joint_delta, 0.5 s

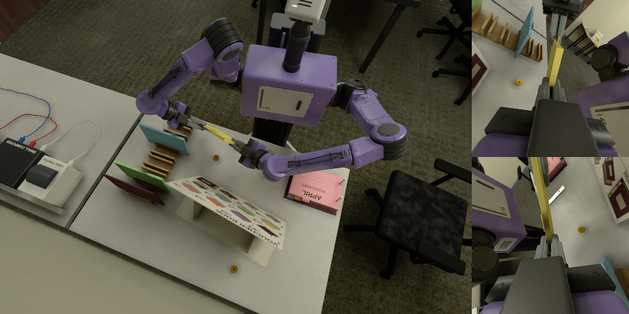R joints 159 -11 -50 132 81 -120 -90, 268 -297 217, -13 76 -64, 81 -29 -52, 9. L joints 116 17 64 104 25 -51 -52, 319 -154 216, -52 -76 -38, -80 30 51, 10. Torso joints 631. Base. Camera 775 -68 1048, -43 -8 -90, -19 98 1

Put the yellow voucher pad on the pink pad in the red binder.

R499506501497500497503533 L498501500501501502499490 B500500500
